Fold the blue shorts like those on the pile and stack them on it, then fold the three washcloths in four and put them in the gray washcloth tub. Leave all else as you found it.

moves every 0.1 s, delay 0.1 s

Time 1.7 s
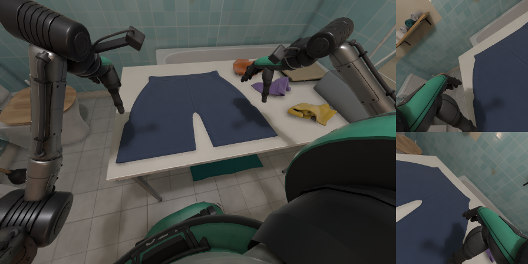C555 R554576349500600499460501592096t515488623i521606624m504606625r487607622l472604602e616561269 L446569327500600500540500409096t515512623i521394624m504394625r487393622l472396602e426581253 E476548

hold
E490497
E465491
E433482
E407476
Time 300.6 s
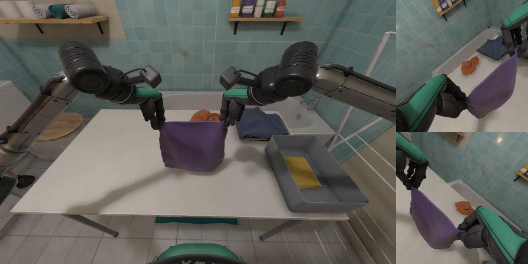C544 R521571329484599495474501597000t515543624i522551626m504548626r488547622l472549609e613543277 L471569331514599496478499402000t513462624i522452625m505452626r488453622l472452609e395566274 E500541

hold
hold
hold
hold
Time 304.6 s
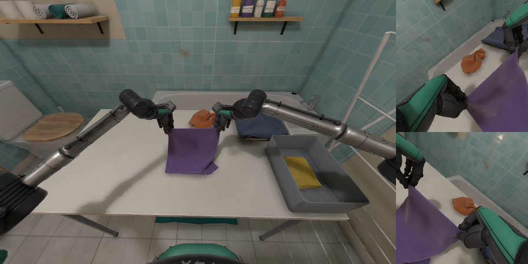C544 R522605358483598495474500597000t515543624i522551626m504547626r488547622l472549609e603555283 L469602359513599497479500402000t513462624i522452625m505452626r488453622l472452609e402575275 E500541

R500512513 L500512512
R500512512 L500512512
R500512512 L500512511
R500512511 L500512511
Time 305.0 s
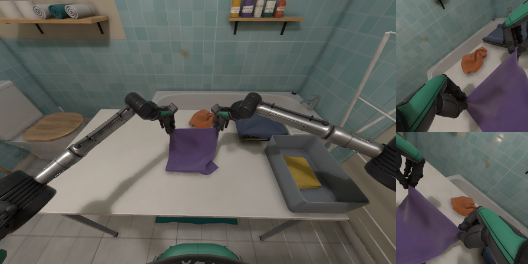C544 R522611364483598496474500597000t515543624i522551626m504547626r488547622l472549609e600557285 L469608365514599497479500402000t513462624i522452625m505452626r488453622l472452609e406576277 E500541

R500509509 L501510509
R500506507 L500507506
R500503504 L500503503
hold
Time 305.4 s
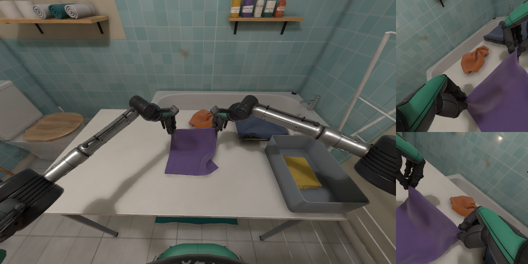C544 R522615368483598496474500597000t515543624i522551626m504547626r488547622l472549609e597559287 L469612368514599497479500402000t513462624i522452625m505452626r488453622l472452609e408577278 E500541

R500500499
hold
hold
hold
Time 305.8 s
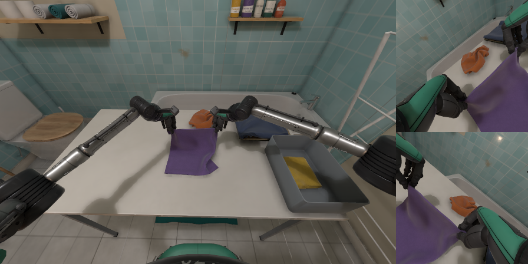C544 R522615368483599496474500597000t515543624i522551626m504547626r488547622l472549609e597559287 L469612369514599497479500402000t513462624i522452625m505452626r488453622l472452609e408577278 E500541

R500499503 L500500503
R500499507 L500500507
R500499512 L501499512
R501500515 L501499516
R502499516 L501500517
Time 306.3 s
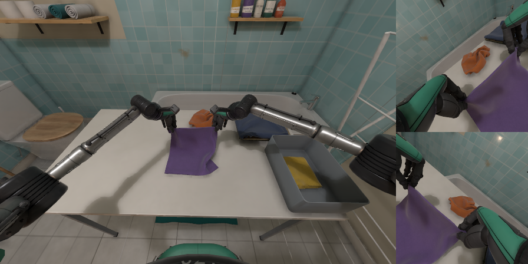C544 R522615371483599496474500597000t515543624i522551626m504547626r488547622l472549609e595559288 L469612372514599497479500402000t513462624i522452625m505452626r488453622l472452609e410577280 E500541

R501499516 L501500516
R501499516500500500500 L501499516
R500500516 L501499516
R501500513e491496507 L501499513
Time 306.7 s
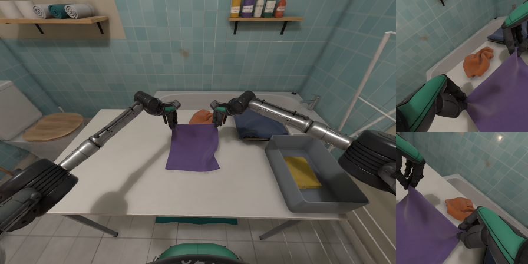C544 R523615378483598496474500597000t515543624i522551626m504547626r488547622l472549609e591559291 L470613379514599497479500402000t513462624i522452625m505452626r488453622l472452609e415575284 E500541

R501499509500500500500 L500499509
L500499504
L500500501
R500500500
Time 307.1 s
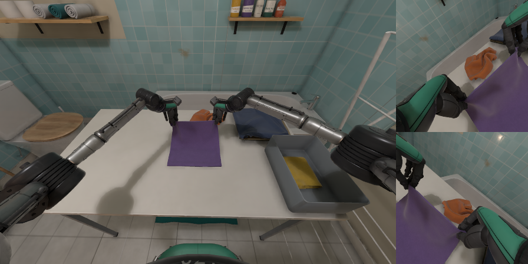C544 R523615382483598495474500597000t515543624i522551626m504547626r488547622l472549609e588558293 L470612383514599497479500402000t513462624i522452625m505452626r488453622l472452609e418574286 E500541

hold
hold
R500500499
hold
R500501496 L500500496
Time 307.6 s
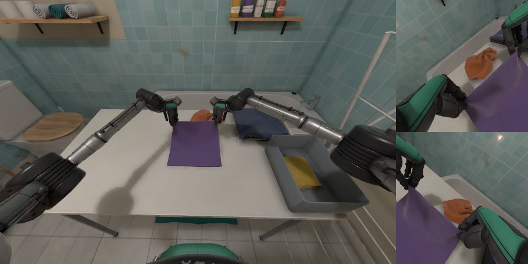C544 R523615382483598496474500597000t515543624i522551626m504547626r488547622l472549609e588558293 L470613383514599497479500402000t513462624i522452625m505452626r488453622l472452609e418574287 E500541

R500502493 L500502493
R501504488 L500504488
R501505484 L500505484
R501506482 L500505482
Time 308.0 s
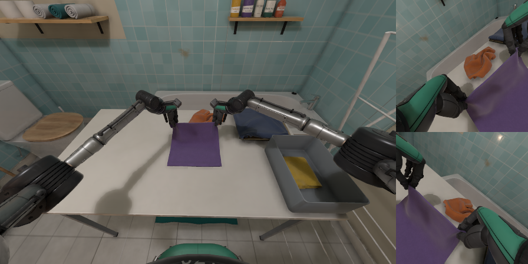C544 R523616379483598496474500597000t515543624i522551626m504547626r488547622l472549609e590558292 L470614380514599497479500402000t513462624i522452625m505452626r488453622l472452609e416575285 E500541

R500505482 L500505481
R500505481501500500500 L500504480501500500500e486503487
R500503480502500500500 L499503480503500500500
R500503480503500500500 L500503480503500500500
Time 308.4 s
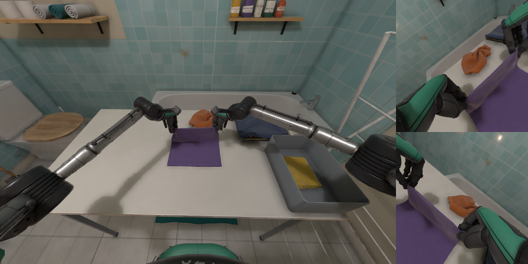C544 R523619371483599497474499597000t515543624i522551626m504547626r488547622l472549609e597560287 L470616371513599499480502402000t513462624i522452625m505452626r488453622l472452609e409578278 E500541

R500503480503500500500 L500503480502500500500
R500503481503499500500 L500503481502501500500
R500503482502499500500 L499504481503501500500
R500505482502500500500 L500505482503500500500
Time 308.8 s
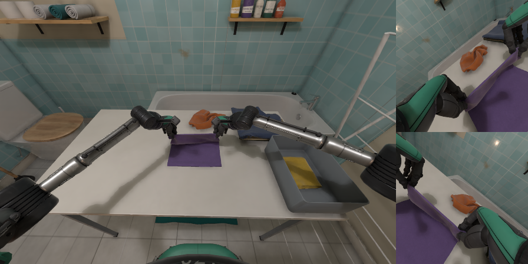C544 R523620363483599501474495596000t515543624i522551626m504547626r488547622l472549609e601562283 L470617364513599503479505402000t513462624i522452625m505452626r488453622l472452609e405580273 E500541

R500507482503500500500 L500506483502500500500
R500509483503500500500 L500509483502500500500
R500511484502500500500 L500511483502500500500
R499512485502500500500e506504492 L500513484503500500500
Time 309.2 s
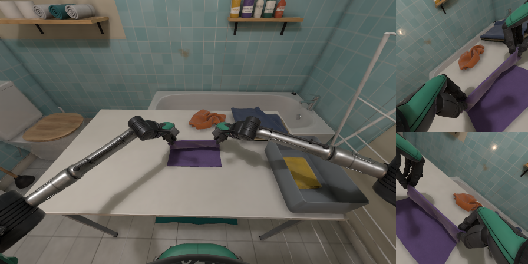C544 R523624355483598505474490596000t515543624i522551626m504547626r488547622l472549609e605564277 L470621356513599507479510403000t513462624i522452625m505452626r488453622l472452609e401582265 E500541

R500513485503500500500e505504492 L500513485503500500500
R500514486503500500500 L500514485502500500500
R500514486502500500500 L500513486502500500500
R500515487502500500500 L500514486502500500500
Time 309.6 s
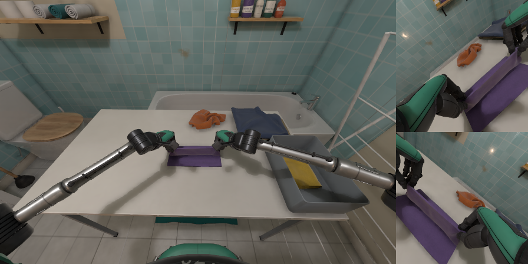C544 R523629349483598509474487596000t515543624i522551626m504547626r488547622l472549609e607567274 L470627350513599511479513403000t513462624i522452625m505452626r488453622l472452609e398584259 E500541

R500515487502500500500 L499515487502500500500
R500516489502500500500 L499516489502500500500
R500516492502500500500 L500516491502500500500
R500514495 L500514494
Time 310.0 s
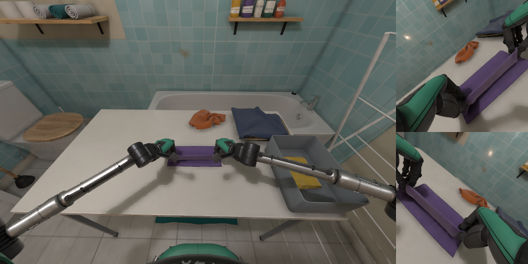C544 R523635344483598512474484595000t515543624i522551626m504547626r488547622l472549609e607570271 L470632345513598513479516403000t513462624i522452625m505452626r488453622l472452609e398586255 E500541

R500511497 L500512497
R500507498 L500507499
hold
hold
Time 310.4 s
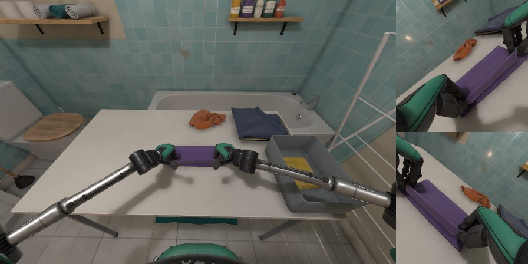C544 R523640342483598512474484595000t515543624i522551626m504547626r488547622l472549609e607572270 L470637344513598514479517404000t513462624i522452625m505452626r488453622l472452609e398587253 E500541

R501499499 L500500498t508456474
R501499498t504530483i497481491m501494495r499506501l499505501 L499499497t506466483i497516492m500506495r499495501l499495501
R501499496t501503496i499503499m500512499r499514501l498515502 L499498496t503493496i499494500m499487500r499483501l497484502
R501499495t500478501i499521500m500524501r499526502l500527501 L499498495t502519500i500477501m500477501r499474500l500473500
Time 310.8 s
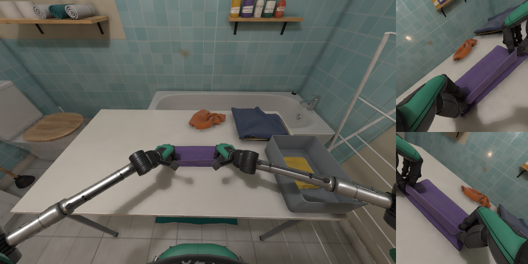C544 R523640342483598512474484595000t515543624i522551626m504548626r487548622l472550609e607572269 L470637343513598514479517404000t513462625i522451625m504452626r488452622l472451610e398587253 E500541

R502498495t500471501i499525499m500528501r500526500 L499499495t502524500i499474501m500473501r500474500
R502498495t500470502i499523498m500520500r501516499 L499498495t501526501i499478499m501482499r501486499
R501499495t500487500i500510499r501507498l501508498 L499498495t500511500i499489499m500491499r501494499l501492499
R501499496t500498500 L499499496t500502500i500496499
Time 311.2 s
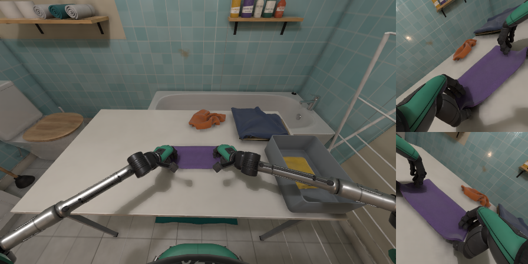C544 R524639340483598512474483595043t515518624i521576625m504575626r487576623l472576610e608571268 L470637341513598514479517404042t515482624i521426626m504425626r487423623l472424610e397586251 E500541

Rl501503499 Lm500499500
hold
Rm500499500
hold
R499499500 L500499500
R500495499 L499495499
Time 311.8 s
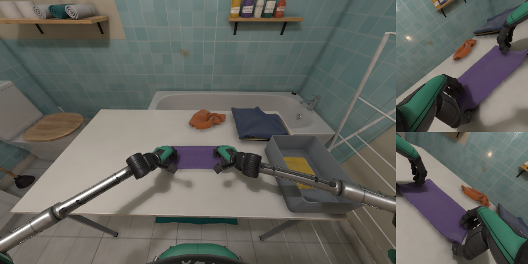C544 R524639339483598512474484595047t515516624i521578625m504578625r487578622l473580609e609571267 L469637340513598514479517404047t515484624i521422625m504422625r488422622l472420609e396586250 E500541

R500490498 L499490498
R501485497 L499484497e493492502
R501481496 L499480497e492491503
R501478496 L499478497
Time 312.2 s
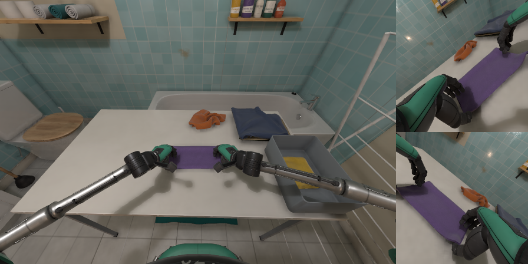C544 R524636338483598512474484595047t515516624i521578625m504577625r487578622l473580609e610570267 L469633339513598515479517404047t515484624i521422625m504422625r488422622l472420609e394584251 E500541

R500478496e506489501 L499479497
R500482496e505490501 L499483497
R500488497e503493501 L499488497
R500494499 L500493499
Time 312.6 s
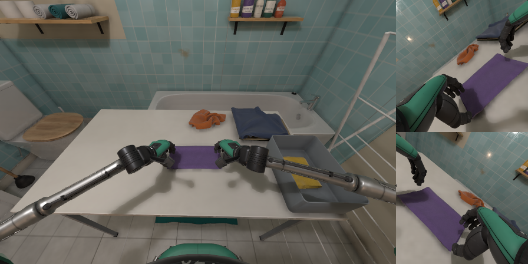C544 R524627337483598513474483595047t515516624i521578625m504577625r487578622l473580609e612566267 L469624338513598515479517404047t515484624i521422625m504422625r488422622l472420609e392581251 E500541

L500497500
hold
hold
R497498502500496499500t500497500i500502500m500503500r500503500l500503500 L496497500499500499500
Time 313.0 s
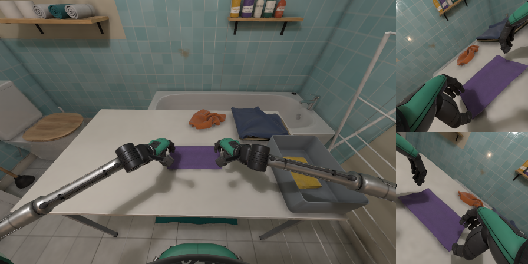C544 R524625336483598512474483595047t515516624i521578625m504577625r487578622l473580609e613565267 L469622337513598514479517404047t515484624i521422625m504422625r488422622l472420609e391581252 E500541

R493497504499492498500 L491494499498500498500
R489496506497488497500 L485491499496500497500
R487496508497485497500 L481490499495500497500
R485495509497484497500 L480489500495500497500
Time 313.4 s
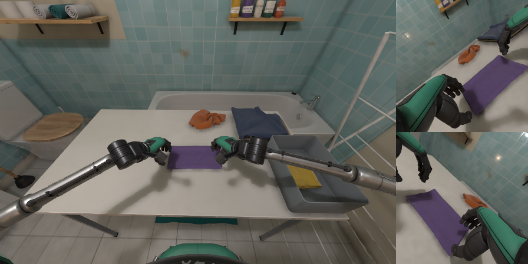C544 R521624338485599508461487591052t515513624i521580625m504580625r487581622l473583609e611563270 L464619337516598510480514403047t515484624i521422625m504422625r488422622l472420609e388577251 E500541

R485496509497484496500 L481490499494500496500
R485496508497483496500 L481490499494501496500
R485498508496483497500 L481490500494501497500
R486498508496483497500 L482490500494500497500
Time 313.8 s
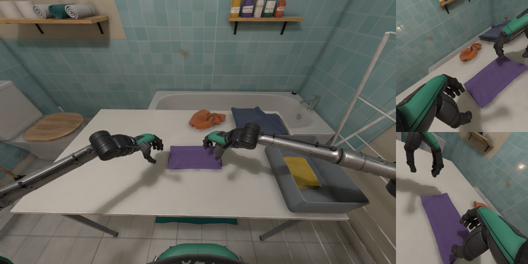C544 R514623342490599499437495578052t515513624i521580625m504580625r487581622l473583609e605559280 L455615336522598501479506402047t515484624i521422625m504422625r488422622l472420609e382567249 E500541

R486499507497483496500 L482490500495500496500
R485499507499484497500 L482491500496500497500
R485500506500484498500 L483492499497500497500
R485500506501483499500e484497513 L485492500498500497500
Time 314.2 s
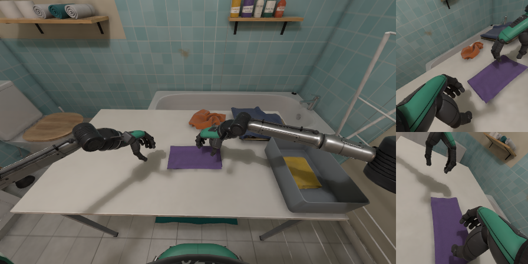C544 R509623345494600494422499562052t515513624i521580625m504580625r487581622l473583609e600558286 L448611336526596496480501402047t515484624i521422625m504422625r488422622l472420609e379562247 E500541

R485501506502482499500 L485492500499500498500
R484503506503483499500 L485493500499500498500
R484505506503483499500 L485493500499500498500
R486506505503483499500 L485493500500500497500
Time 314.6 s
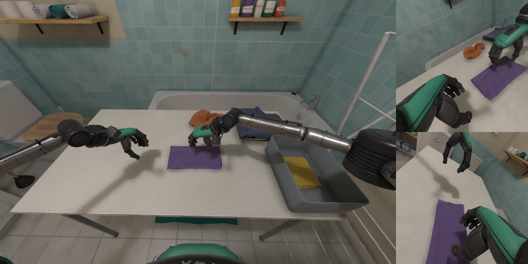C544 R502624348497600496409499540052t515513624i521580625m504580625r487581622l473583609e592558291 L442608336529595494480500402047t515484624i521422625m504422625r488422622l472420609e376556244 E500541

R487508504502483499500 L485494500500500497500
R490509504502483499500 L485493500499500498500
R492510503503484499500 L485492501499500498500
R495516502502486500500 L485492500
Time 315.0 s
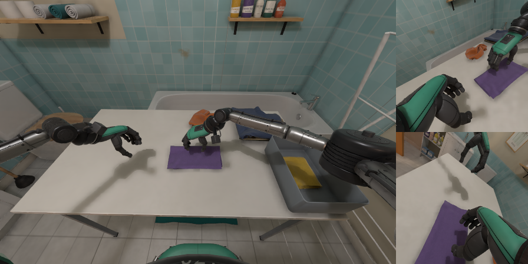C544 R497627350500600499401500516052t515513624i521580625m504580625r487581622l473583609e583561294 L436605336533594493480500402047t515484624i521422625m504422625r488422622l472420609e374550242 E500541

R497523501501489501500 L485493500500500499500
R498523501501493501500 L487493500
R499519500500495500500 L490495500
R500511500 L495497500
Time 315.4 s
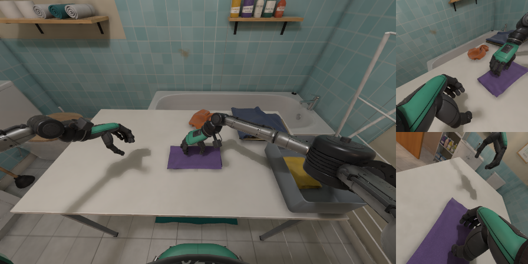C544 R496637350499600500400499501052t515513624i521580625m504580625r487581622l473583609e575567295 L430602336534594493479501402047t515484624i521422625m504422625r488422622l472420609e373544239 E500541

hold
R501500501501500500500
L500500499
hold
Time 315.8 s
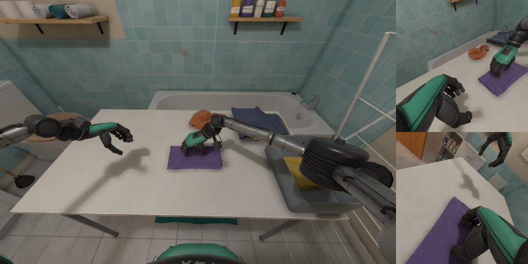C544 R496638350499600500400499500052t515513624i521580625m504580625r487581622l473583609e574567294 L429601336534594493479500402047t515484624i521422625m504422625r488422622l472420609e373543239 E500541

hold
R501501501
R502503502
R502504502
R501504502
